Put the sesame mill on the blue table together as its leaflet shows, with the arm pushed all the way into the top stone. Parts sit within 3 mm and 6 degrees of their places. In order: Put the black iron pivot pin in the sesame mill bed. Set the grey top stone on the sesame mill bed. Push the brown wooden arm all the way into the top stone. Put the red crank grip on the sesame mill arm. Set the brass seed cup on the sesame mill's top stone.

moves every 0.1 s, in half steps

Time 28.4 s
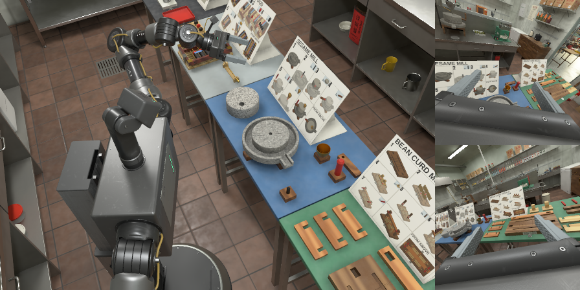C550 R528770306575507566565511425110e421792276 L508721542595529488489494401110e388724572

hold
B500500503
B500500512
B500500526
R500500502 L498500502 B500500539
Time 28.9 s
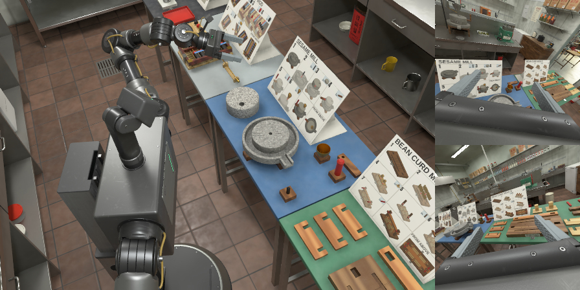C550 R533770312571507570569511428110e426792277 L501721547595529492494494400110e382724571

B500500549
R502498504 L496500502 B500500559
B500500566
B500500573
B500500576
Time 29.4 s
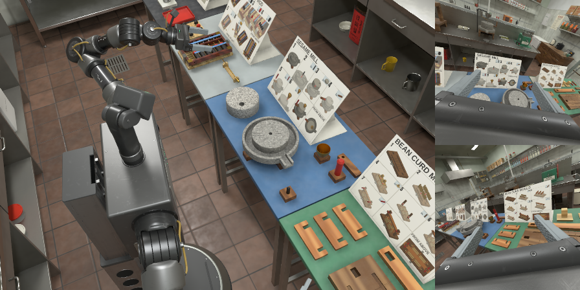C550 R553770341555507583582511444110e458792284 L473721564595529512515494401110e350725561

B500500579
R498500502 L498500502 B500500577
B500500575
B500500571
B500500562
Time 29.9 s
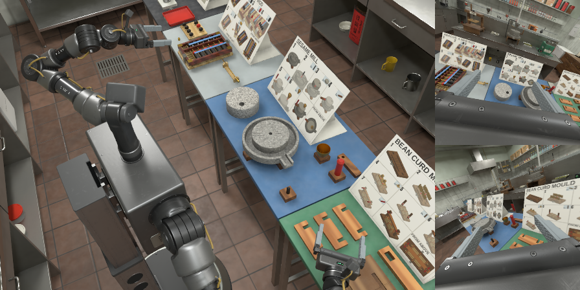C550 R571770389527507596595511472110e495792304 L426722577587529541544494410110e312725539

R502500498 L502500498 B500500554
B500500544
R500500498 B500500534
R500500498 L502500500 B500500521
R499500496 B501500510
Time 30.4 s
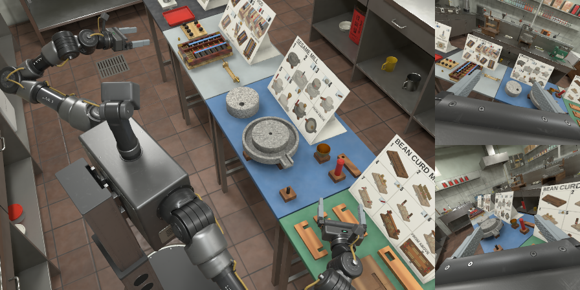C550 R574770411515507599598511485110e511792319 L406722578581529551555494417110e296725524

L504500499 B505500511
B512500524
R502502504 L502500504 B521501542
R503502508 L501502506 B528501556
R503502510 B532502563
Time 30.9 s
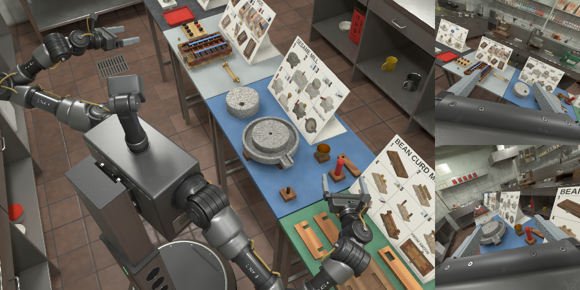C550 R581770440501507600599511498110e528792337 L392721583573529562566494425110e291724516

L499502504 B533502565
B531502562
B526501550
B519501537
L499498496 B511500521
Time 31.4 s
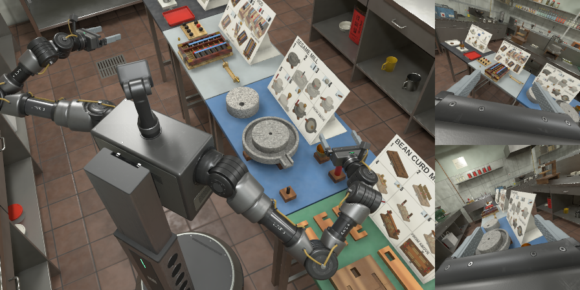C550 R584770483482507598598511517110e554792374 L371722588560529575579494439110e284725500

R499498494 L501498496
R499498490 L501498496
L501498496
hold
hold
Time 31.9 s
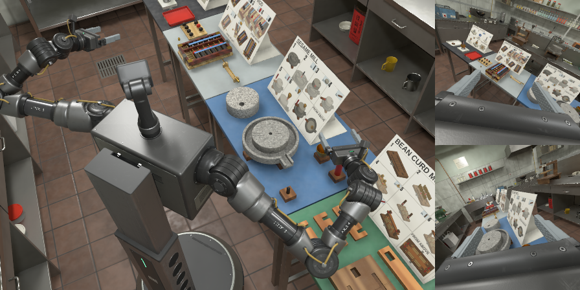C550 R584770482482507598598511517110e554792376 L372721587560529575579494439110e284724500

hold
hold
R498500498500500500460 L504502498500502500500
R493508495498498498460 L527518503498510502500
R487518492494496499460 L552536509497518504500
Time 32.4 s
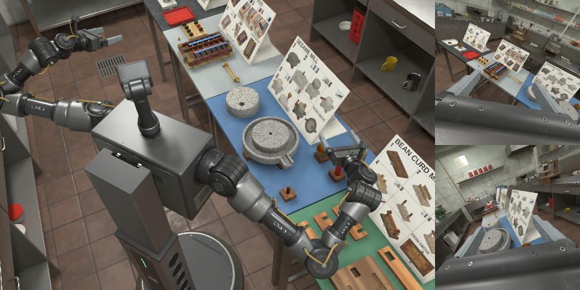C550 R583771481481508598598511518096e554792375 L375724587563530572576494436110e284725502

R480528488492494497460 L574554513497526504500
R476536487489492495460 L584562513497530504500
R469542482487490494472 L592566510495532507500
R467544480485490494500 L592566510495532509500
R469544478485490494500 L590564511497534508500
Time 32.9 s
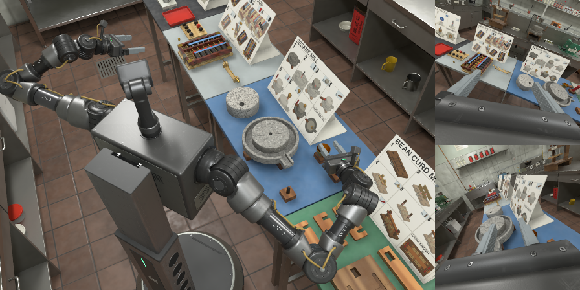C550 R576781477475520595597509524046e552791370 L398741591578537550556495417110e290730525

R467544478485490494500 L592566510497534506500
R467544478487490494500 L590566511497532506500
R467546478485492494500 L588566511497532508500
R469546478485492494500 L590564511499534508500
R469544478487490492500 L590564511499532508500
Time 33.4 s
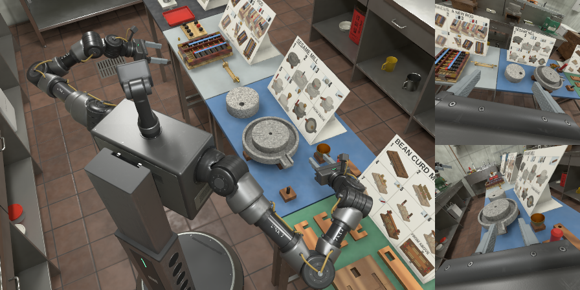C550 R568792472470532590595507530046e549789365 L420756593586543526531496405110e305743551

R469544480487490492500 L588564511499532508500
R467544478487490492500 L586564509501532508500
R467544478487490494500 L586566509501532508500
R469544478487492494500 L586566511501532510500
R469546476485492492500 L586566511501532510500e604524555
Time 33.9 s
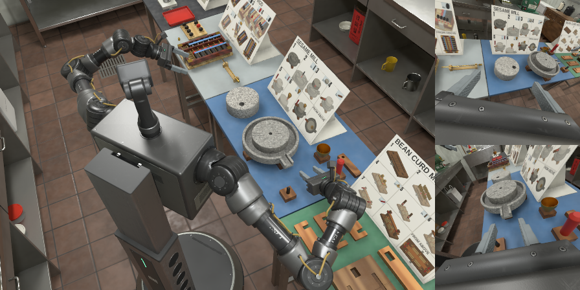C550 R559805466465546582593504538046e547787361 L446776597586550497498498400110e330756569

R471546478487490492500e496484482 L586564511501532508500e605514545
R469544478487490492500e497472478 L584564511503532508500
R469542478487492492500e495478480 L584564511503530508500
R469542476487492492500 L584566511505530509500
R473540479489492491500 L582564512505530507500
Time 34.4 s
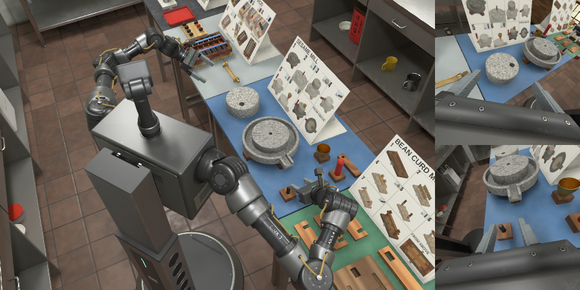C550 R550817460463558572589501545046e545783357 L468793600578557474469499405110e360758580

R475534481491494493500 L582562512505532507500
R480528484491494493500 L578562512505530507500
R487520490493496495500 L562546510505522505500
R491514493496496497500 L543532509504514503500
R493508495 L519516508502506504500
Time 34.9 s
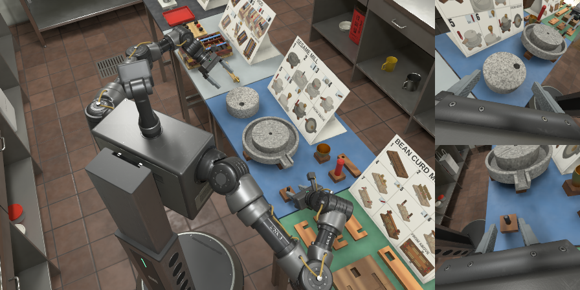C550 R547823457463564567587500549046e544783356 L485805602568561460449500414110e395752581

L506506503502502502500
L500502502
L498502502500500500500
R500500500
hold
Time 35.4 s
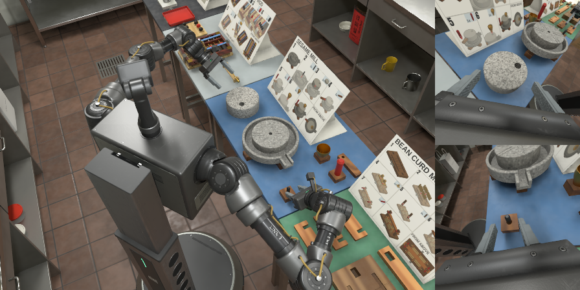C550 R546823456463564567587500549046e544783356 L485806602568561459448500414110e399751580

hold
hold
R494510513
R487522526
R484526530
R483526528
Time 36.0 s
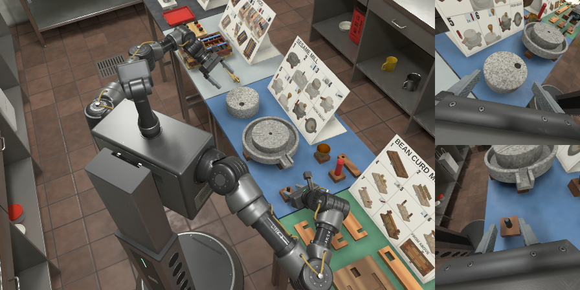C550 R544827461463564567587500549046e545785358 L485806602568561459449500414110e399751580

R485522524
R488518520
R494510513
R499504504
hold
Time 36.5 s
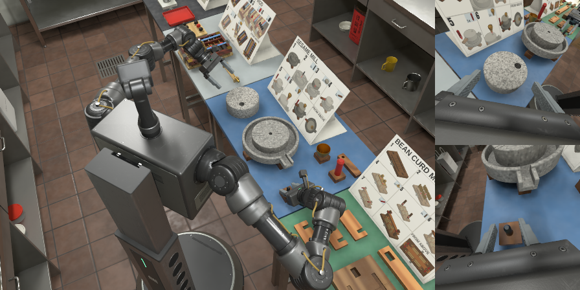C550 R542831465463564567587500549046e546788361 L485806602568561459449500414110e399751580

R500500498500500500460
R500500500500500500460
R500500500500500500460
R500498500500500500469
hold
